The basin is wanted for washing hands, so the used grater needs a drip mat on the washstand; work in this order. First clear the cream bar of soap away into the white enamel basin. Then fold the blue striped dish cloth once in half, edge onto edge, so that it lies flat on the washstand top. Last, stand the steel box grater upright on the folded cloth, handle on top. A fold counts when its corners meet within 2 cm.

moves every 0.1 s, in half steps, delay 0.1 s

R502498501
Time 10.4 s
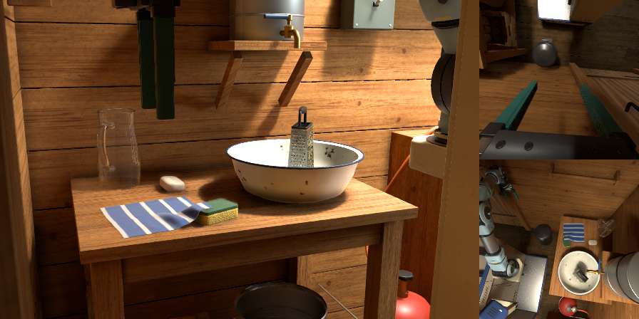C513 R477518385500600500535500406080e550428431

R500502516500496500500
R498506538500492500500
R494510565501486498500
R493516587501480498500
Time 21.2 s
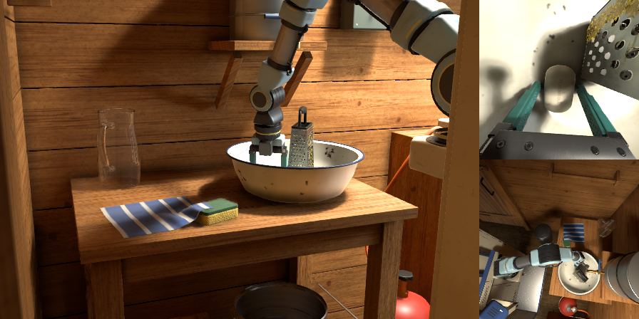C513 R520594570504598517597500474068e547456520

R499484497
R495464493
R489438487500502500500
R485418482500504500500
R477406476500508500500
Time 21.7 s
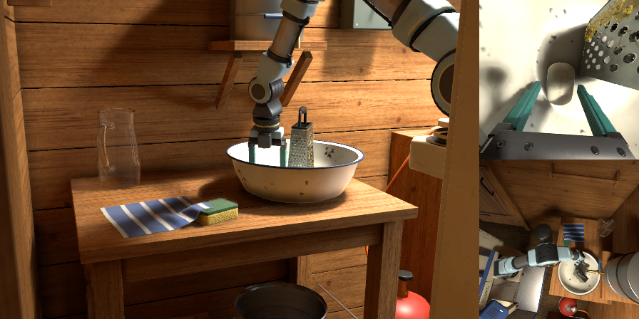C513 R518584568504598517596500473068e550448514

R470404468498510499500e507448445
R458414456498514499500
R445430442497518501500
R436452433495522502500
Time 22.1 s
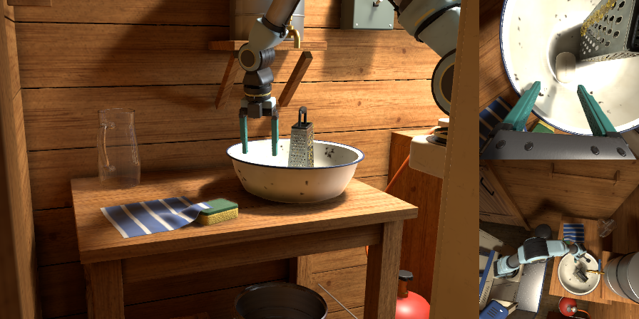C513 R510565560506599516594500465068e550439502

R429468429495524502500
R425482425495524502500
R424490422495524502500
R424496422495524504500
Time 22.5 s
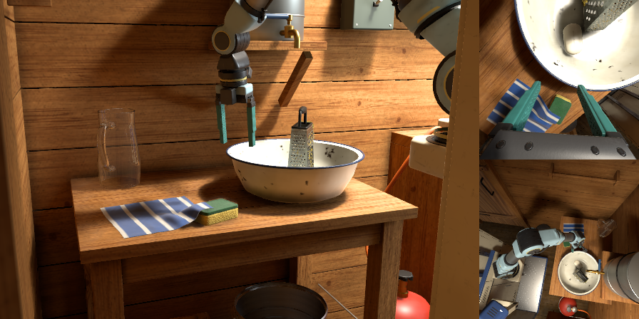C513 R497559547507599512587500451068e546438496

R423498424495524504500
R425502425495524504500
R423508424495524504500
R426512423495524504500
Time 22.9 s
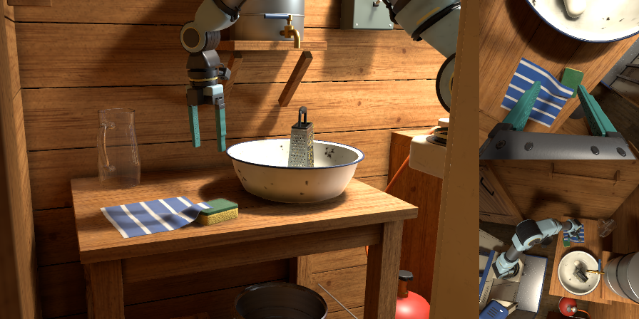C513 R478559528506600507575500434068e535442487

R426518423495524504500
R427520426495524504500
R425520425497524505500
R425520425497524505500
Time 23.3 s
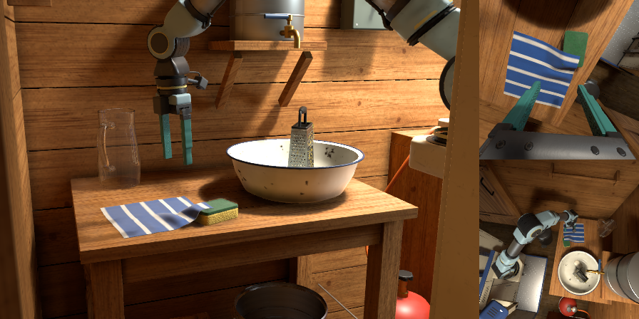C513 R462564511504600503562500421068e526448481

R425520425497524505500
R433530434498522504500
R442544443498518504500
R461548463498512504500
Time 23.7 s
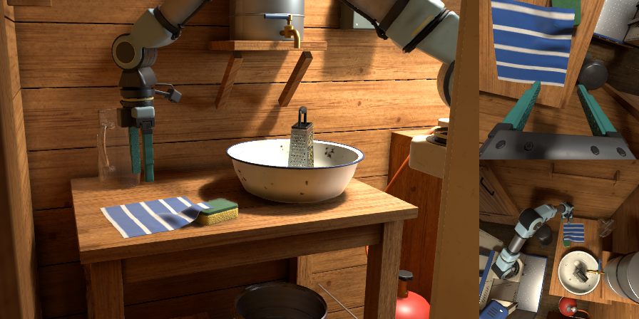C513 R446570496502600501547500412068e516458474

R482542483498506504500
R496528495
hold
R503500499
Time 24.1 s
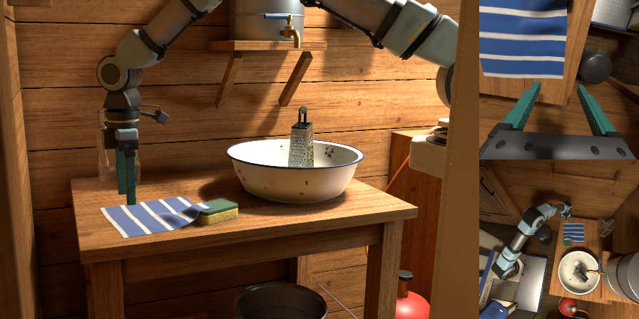C513 R442578492500600500543499410068e513462474

hold
R500498500500500500462
R500508500
R502526501
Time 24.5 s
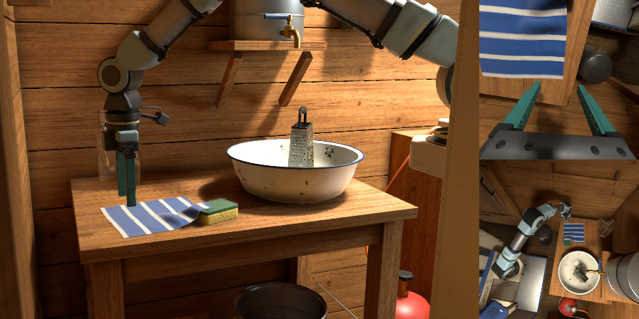C513 R442578492500600500543500410058e513463474

R502544501502498501500
R499556502
R499560502500498500500
R499554502
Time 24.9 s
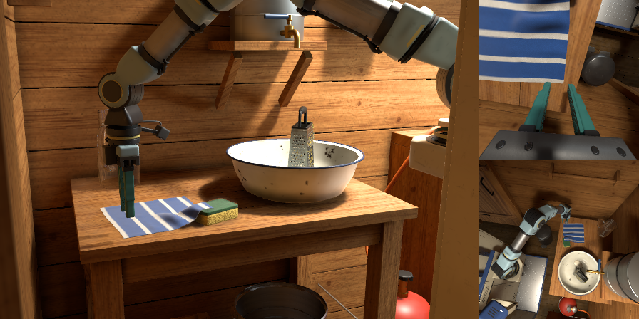C513 R442589492500600500544500410030e509469475

R502542501
R501530498
R500518500
hold
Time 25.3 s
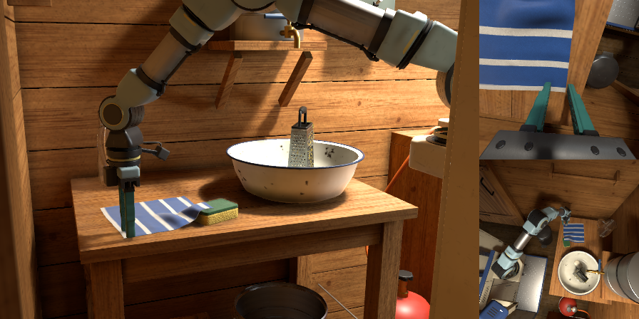C513 R442597492500600500545500410030e507474475

R503506499
hold
R503506499498500499497
hold
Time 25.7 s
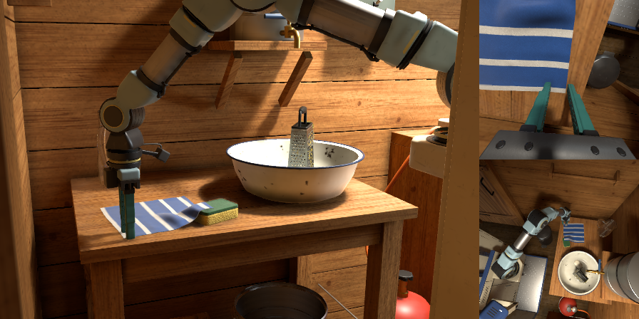C513 R442597492500600500545501410030e507474475

R503506499498500499497
hold
R504506497498500499497
hold
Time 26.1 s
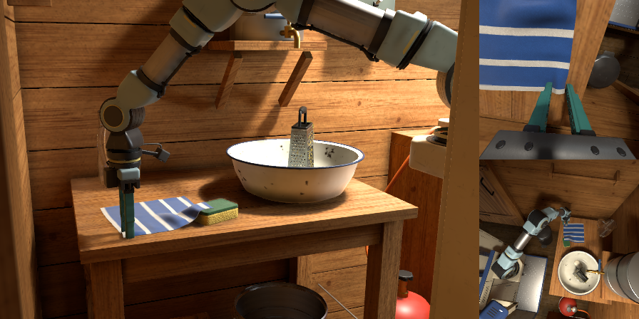C513 R442597493499600500545501410022e507474476

R504506497499500497497
hold
R504506497498500499497
hold
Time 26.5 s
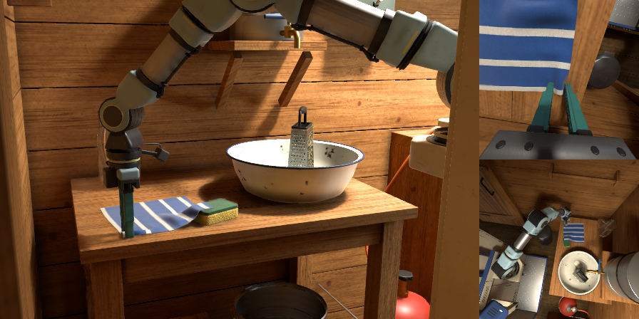C513 R442597493499600500544501410017e507474475

R505506496498500499497
hold
R504506497499500497497
R504506497
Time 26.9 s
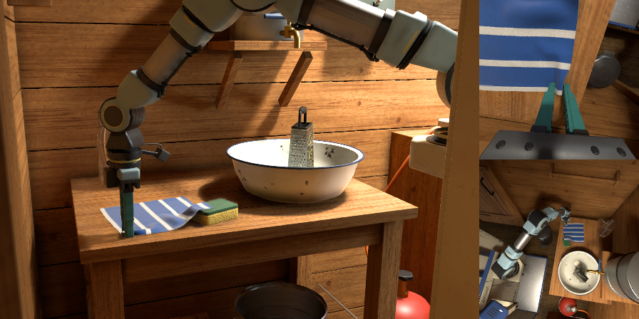C513 R442597493500600500544501410011e507474475

R504506497498500499497
hold
hold
R502494501500500500500
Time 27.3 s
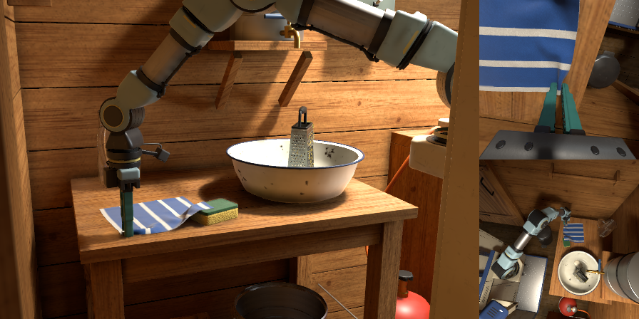C513 R442597493499600500544500410008e507474476

R499476506504500502500
R491454520510498503500e511472481
R485440535517498507500e512466474
R478442552521498512500e510470474
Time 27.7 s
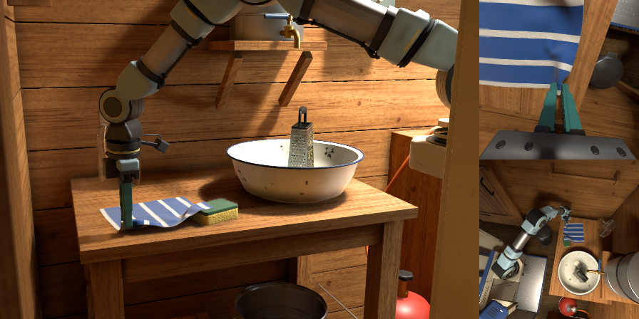C513 R440589497496600507545508411008e509469472

R476452569526498514500e505480473
R470470572531498515500e497498473
R462488570531498515500
R457510566528498515500
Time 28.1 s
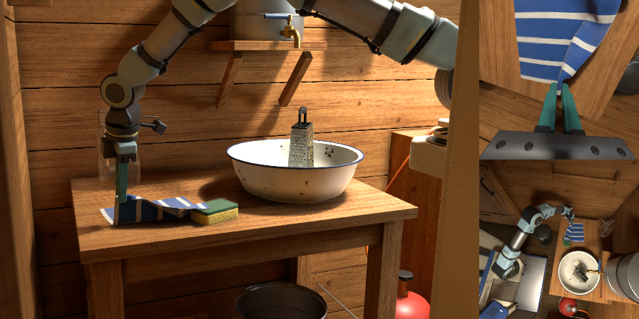C513 R433582512486595527544531416008e509468467

R458528557526498514500
R462538545521500512500
R471540537514500508500
R482534533511500506500
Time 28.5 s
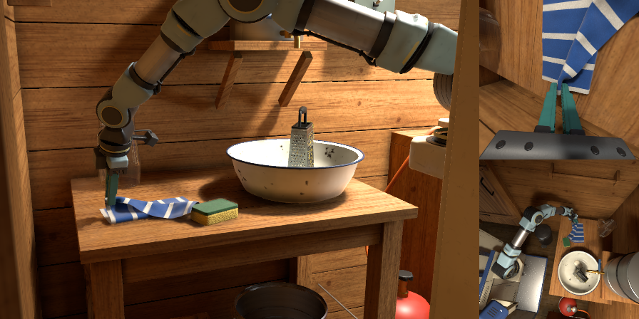C513 R425589521479589540542545421008e504476464

R487528525509498505500
R492518514
hold
hold
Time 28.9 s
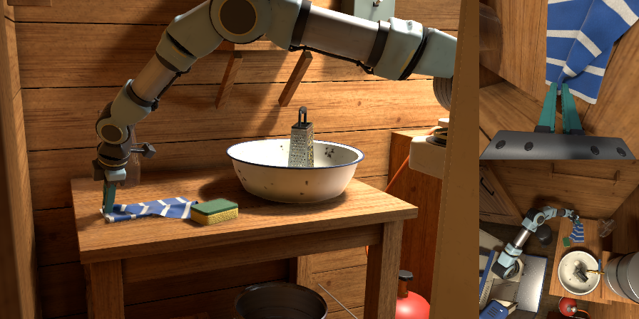C513 R423594526476587544541550424008e502485465

hold
R500498500500500500506
hold
hold
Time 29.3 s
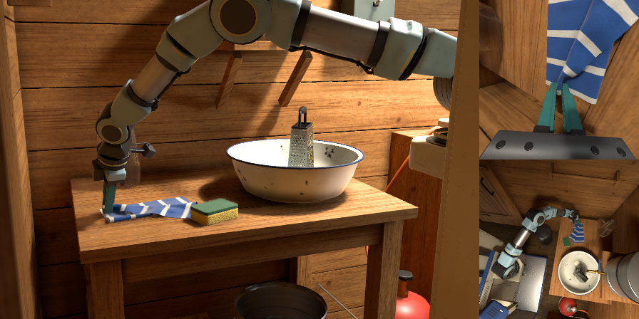C513 R423594526476587544541550424014e502485465

hold
hold
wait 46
R496498511
R487498527
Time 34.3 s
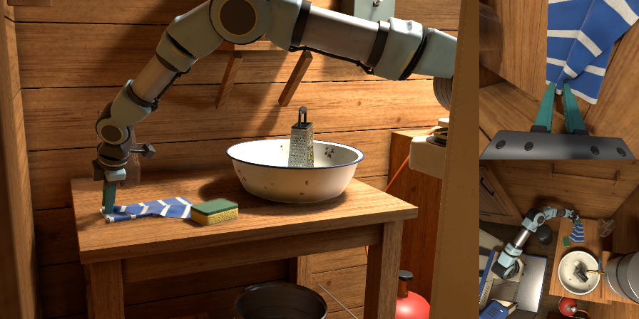C513 R422594527476587544541550424014e501485465

R480496541
R477492547
R487470532
R501436510498502499500
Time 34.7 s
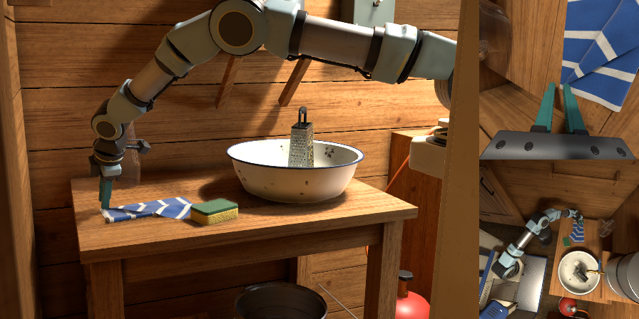C513 R418593535477587544541550424014e501490472

R530424487489506494500
R559438475480510491500
R576456473474512488500
R583468470471512486500
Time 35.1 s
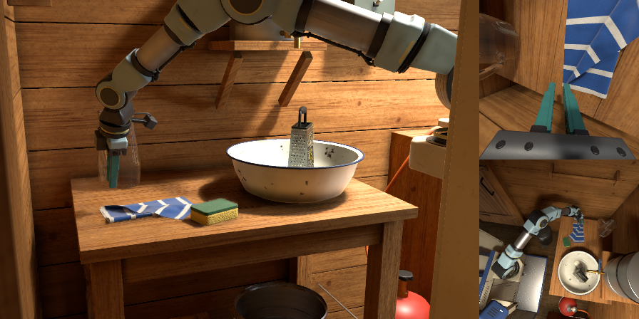C513 R429578531484593534539537416014e508473475

R582480467470514488500
R584486466470514488500
R583494465470514488500
R580498466470514488500
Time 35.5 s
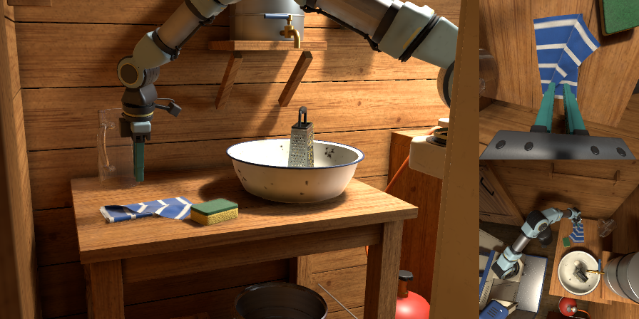C513 R444575525493598517533518408014e514464480

R566502470474510490500
R550502479481508494500
R530502487489504496500
hold
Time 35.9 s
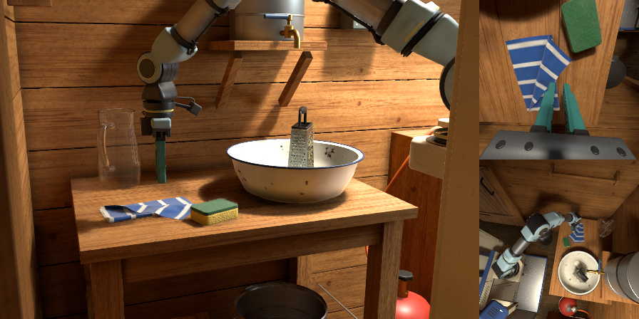C513 R457576520500600501527501404014e521458487

hold
hold
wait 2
R502500501
hold
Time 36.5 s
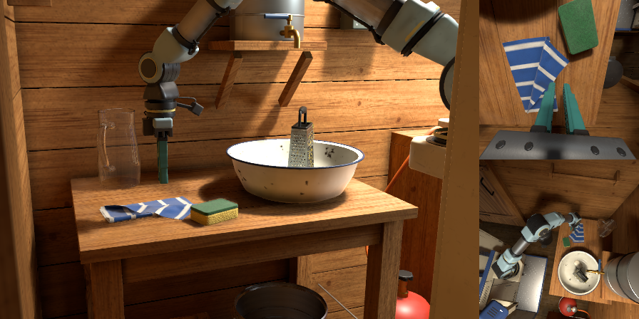C513 R457576520500600500527500404014e521458487

hold
R512516500500496500516
R523536499500488500500
R533554498500482500500
